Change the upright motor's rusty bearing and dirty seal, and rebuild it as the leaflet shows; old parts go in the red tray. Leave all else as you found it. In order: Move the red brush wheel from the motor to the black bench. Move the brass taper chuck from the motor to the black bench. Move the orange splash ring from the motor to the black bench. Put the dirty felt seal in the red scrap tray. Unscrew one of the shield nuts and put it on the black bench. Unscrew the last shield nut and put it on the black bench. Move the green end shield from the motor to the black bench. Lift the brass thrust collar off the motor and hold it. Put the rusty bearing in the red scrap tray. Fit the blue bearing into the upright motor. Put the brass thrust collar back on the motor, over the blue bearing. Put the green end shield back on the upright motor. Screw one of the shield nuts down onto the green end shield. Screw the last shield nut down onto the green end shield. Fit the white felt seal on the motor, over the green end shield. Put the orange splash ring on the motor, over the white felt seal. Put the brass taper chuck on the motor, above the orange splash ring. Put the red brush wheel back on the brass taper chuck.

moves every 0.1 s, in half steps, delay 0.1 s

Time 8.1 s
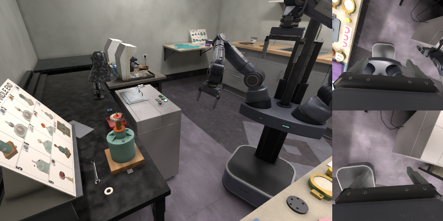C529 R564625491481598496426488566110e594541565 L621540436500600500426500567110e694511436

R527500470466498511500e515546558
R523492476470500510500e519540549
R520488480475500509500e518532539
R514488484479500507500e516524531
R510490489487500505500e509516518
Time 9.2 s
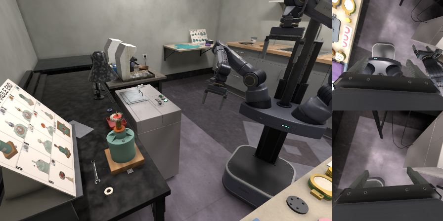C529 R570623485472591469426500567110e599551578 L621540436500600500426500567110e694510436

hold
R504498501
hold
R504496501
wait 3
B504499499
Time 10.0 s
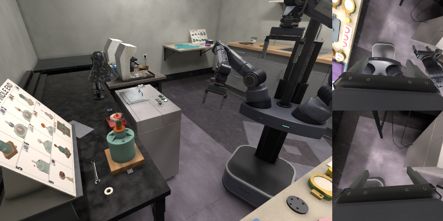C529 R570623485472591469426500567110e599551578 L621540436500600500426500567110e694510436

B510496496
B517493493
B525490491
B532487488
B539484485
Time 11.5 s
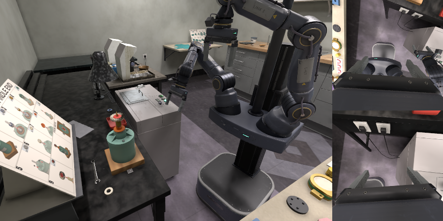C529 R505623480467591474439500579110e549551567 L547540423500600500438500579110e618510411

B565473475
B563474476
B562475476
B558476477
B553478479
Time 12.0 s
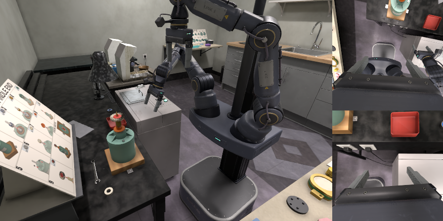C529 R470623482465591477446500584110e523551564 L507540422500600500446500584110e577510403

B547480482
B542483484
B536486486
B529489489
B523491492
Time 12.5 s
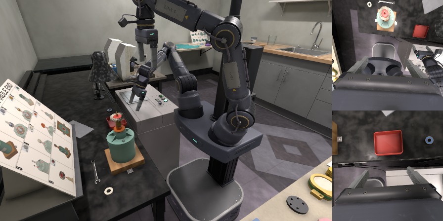C529 R446623486464591480452500588110e504551564 L478540423500600500452500587110e548510399

B516493494
B508497497
hold
hold
hold
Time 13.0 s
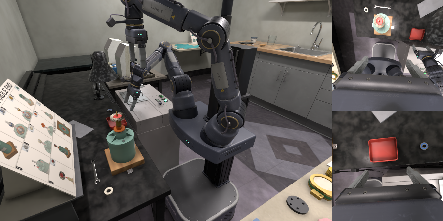C529 R439623487463591480453500588110e498551564 L470540424500600500453500588110e539510399

R500500500
hold
hold
L501500498
L493512487500502500500
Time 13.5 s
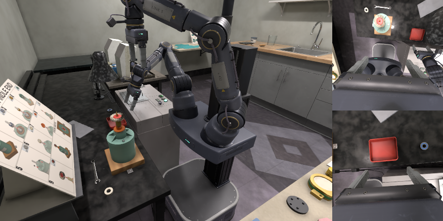C529 R439623487463591480453500588110e498551564 L470540424500600500453500588110e539510399

L481526476500506500500
L469544461500512500500
L460556450501518502500
L455564446501524502500
L454566444500526500500
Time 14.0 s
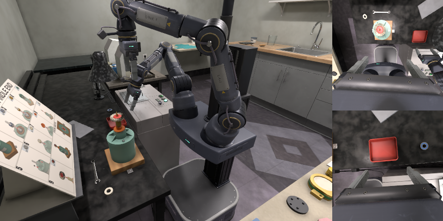C529 R439623487463591480453500588110e498551564 L462551415500600500463500593110e536512395

L454570444500526500500
L457572447501524502500
L466568455501520502500
L475558467498516501500
L485546481498510501500
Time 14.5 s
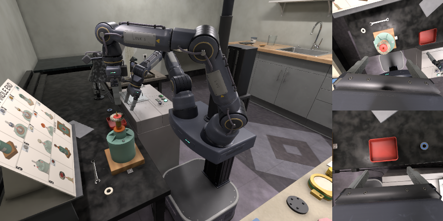C529 R439623487463591480453500588110e498551564 L451569401500600501483499599110e529516389

L494532491
L501516496501502502500
hold
hold
hold
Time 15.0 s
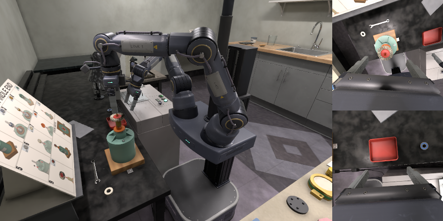C529 R439623487463591480453500588110e498551564 L449576400500600500487500599110e527518388

hold
hold
L504498499
L506496498
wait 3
L500514494500500500468
L499530488
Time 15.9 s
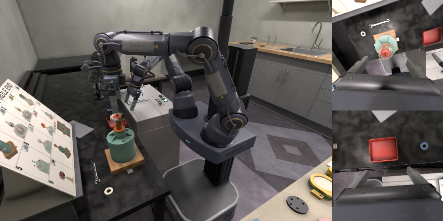C529 R439623487463591480453500588110e498551564 L450575400500600500487500599110e527518388

L498540486
L499540488
L502536493
L503530497
L504524499
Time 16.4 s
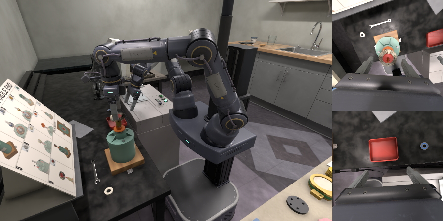C529 R439623487463591480453500588110e498551564 L449585397500600500487500599078e526519386

L502520499
hold
L504502499
hold
L502500499500500500460
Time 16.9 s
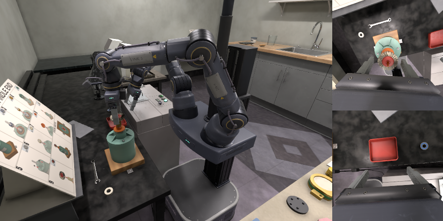C529 R439623487463591480453500588110e498551564 L449589397500600500487500599078e526519386

L502498499500500500460
L502498499500500500460
hold
L504500499500500500460
L503500497500500500460
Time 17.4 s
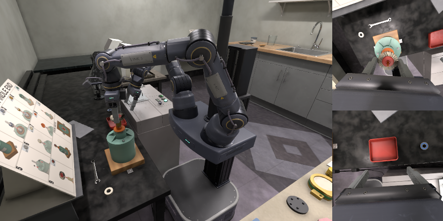C529 R439623487463591480453500588110e498551564 L449589397500600500487500599057e526519386

L504500499500500500490
L504500499500500500490
L504500499500500500490
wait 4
L503488497
L503476497
L504456499
L502450499
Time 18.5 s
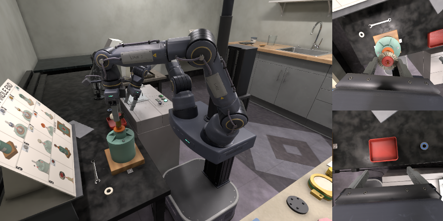C529 R439623487463591480453500588110e498551564 L449586397500600500487500599056e526519386

L502454499
L502464499
L502480499
L502490499
hold
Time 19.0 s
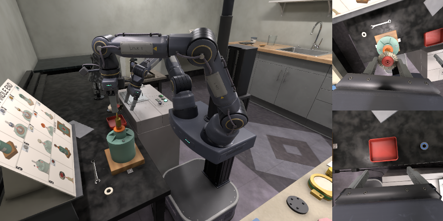C529 R439623487463591480453500588110e498551564 L449577397500600500487500599056e527518387

hold
L493490514
L483484531
L465500546
L452524548
L447556541
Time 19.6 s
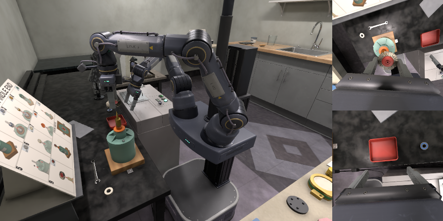C529 R439623487463591480453500588110e498551564 L445576403500600500487500599056e522520390

L450576530
L457590524
L462596520
L466596519
L468598521
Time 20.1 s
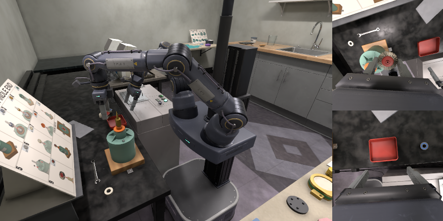C529 R439623487463591480453500588110e498551564 L431596411501600500487500599056e508532396

L471600524
L476598527
L479598530
L481596532
L487592530
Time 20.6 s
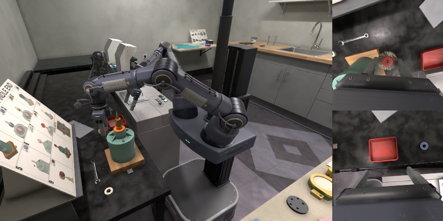C529 R439623487463591480453500588110e498551564 L423623418501600500487500599056e497545401

L492582523
L495564514
L499548504
L502532499
L504522499
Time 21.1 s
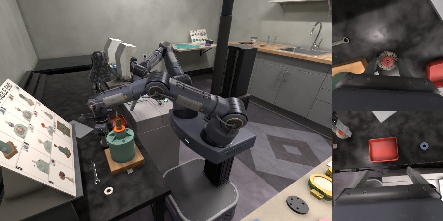C529 R439623487463591480453500588110e498551564 L421643423500600500487500599056e491556405

L504510499
hold
hold
L502502499500500500515
L502502499500500500514
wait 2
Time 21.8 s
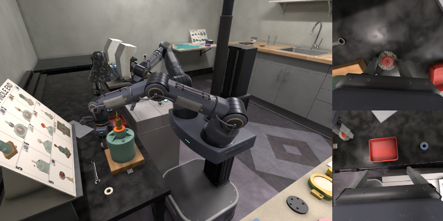C529 R439623487463591480453500588110e498551564 L421646423500600500487500599056e491558405

hold
hold
hold
hold
L504476499
L506452498501500502469
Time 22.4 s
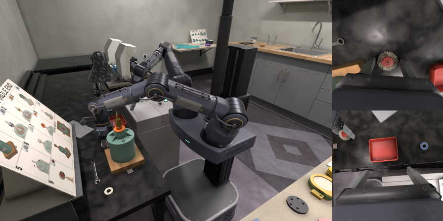C529 R439623487463591480453500588110e498551564 L421646423500600500487500599070e491558405

L512428491
L520414482
L526402473
L531402467
L530404463
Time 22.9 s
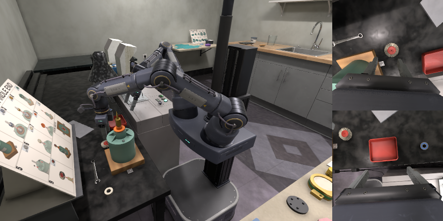C529 R439623487463591480453500588110e498551564 L425625419499600500487500599049e497545401

L527402460
L524402457
L524404457
L528404456
L534406456
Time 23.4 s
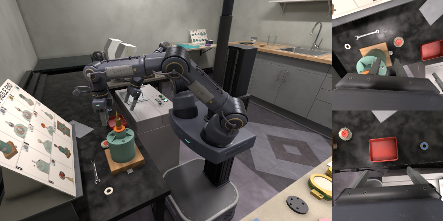C529 R439623487463591480453500588110e498551564 L431600408499600500487500599039e508532395

L543410458
L551420460
L559438466
L560462476499500498500
L546492486
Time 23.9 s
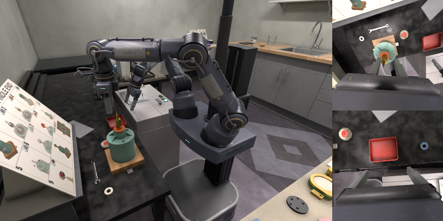C529 R439623487463591480453500588110e498551564 L444580399499600500487500599039e520522389

L529522492
L513548495
L505560497
L504558499
L504544501
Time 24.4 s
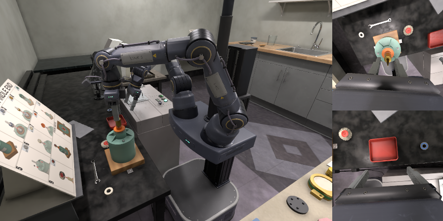C529 R439623487463591480453500588110e498551564 L449589397500600500487500599039e526519386

L504532499
L502526499
L502514499
hold
hold
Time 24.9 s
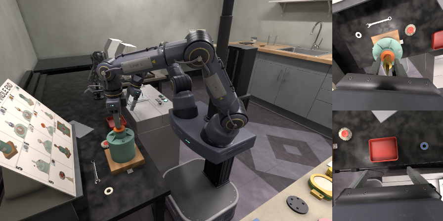C529 R439623487463591480453500588110e498551564 L449597397500600500487500599039e524520386

L502498499500500500461
L502498499
hold
hold
hold
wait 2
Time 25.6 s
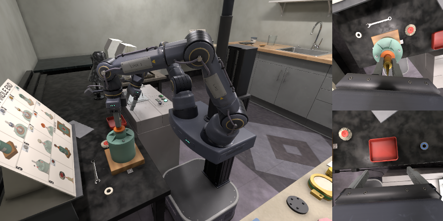C529 R439623487463591480453500588110e498551564 L449597397500600500487500599022e524520386

hold
L502488499
L502478499
L502462499
L504458499
L504464499
L502470499
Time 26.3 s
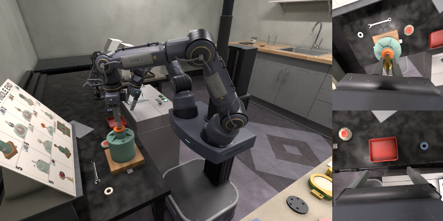C529 R439623487463591480453500588110e498551564 L449590397500600500487500599022e525519386

L502482499
hold
hold
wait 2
L502488516
L501480535
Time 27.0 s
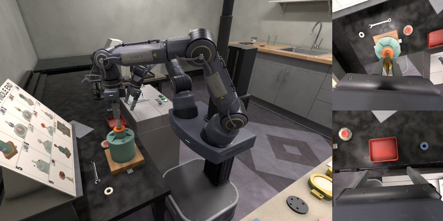C529 R439623487463591480453500588110e498551564 L449587397500600500487500599022e526519387

L500494562
L500522581
L501552582
L501574576e475514523
L502586562
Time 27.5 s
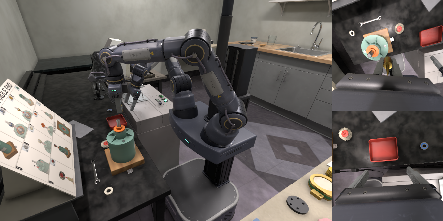C529 R439623487463591480453500588110e498551564 L448590414500600499487501599022e522519394

L502594553
L502598547
L503600543
L501602535
L501602529
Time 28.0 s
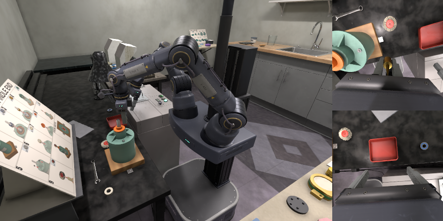C529 R439623487463591480453500588110e498551564 L447618429501600500487500599022e511528401

L502598522
L502590516
L502570508501500502500
L502550501
L502532499
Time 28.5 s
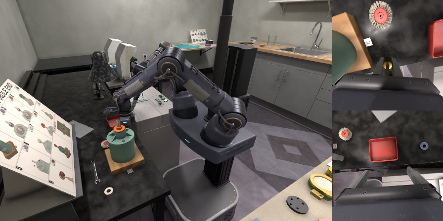C529 R439623487463591480453500588110e498551564 L447640434500600500487500599022e504535405

L502522499
L502510499
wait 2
L502502499500500500514
L502502499500500500513
hold
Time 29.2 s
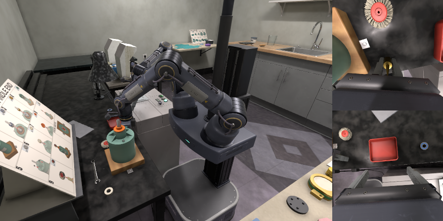C529 R439623487463591480453500588110e498551564 L447646434500600500487500599022e502538406

hold
hold
hold
hold
hold
L502476499
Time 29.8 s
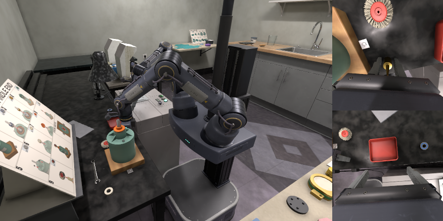C529 R439623487463591480453500588110e498551564 L447646434500600500487500599035e502538406

L504454499500500500507
L503432497
L505420495
L507406488
L511398480
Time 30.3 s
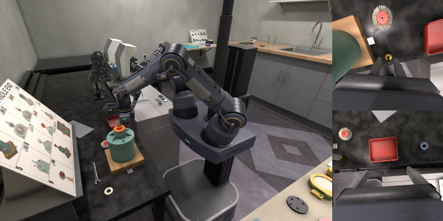C529 R439623487463591480453500588110e498551564 L448631433500600500487500599040e507532404

L512396474
L513396470
L511400464
L509404456
L506410445
